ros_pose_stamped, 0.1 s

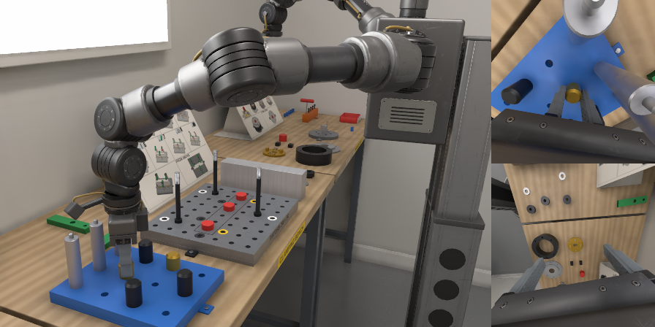R 470 -331 312, 0 0 -100, 100 3 0, 110. L 547 545 48, 0 0 -100, 50 -87 0, 28. Base. Camera 131 1215 514, 25 -92 -32, -96 -27 3
right_pose: {position: {x: 0.4698, y: -0.3311, z: 0.3116}, orientation: {x: 0.698, y: 0.717, z: 0.000, w: 0.001}}
right_gripper: {position: 0.1100}
left_pose: {position: {x: 0.5466, y: 0.5445, z: 0.0480}, orientation: {x: 0.966, y: 0.257, z: -0.001, w: 0.000}}
left_gripper: {position: 0.0277}
base: {forward: 0.0000, left: 0.0000, turn_left: 0.000}

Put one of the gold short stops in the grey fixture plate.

right_pose: {position: {x: 0.4697, y: -0.3312, z: 0.3116}, orientation: {x: 0.698, y: 0.717, z: 0.000, w: 0.001}}
left_pose: {position: {x: 0.5468, y: 0.5446, z: 0.0558}, orientation: {x: 0.966, y: 0.257, z: -0.001, w: 0.000}}
left_gripper: {position: 0.0156}
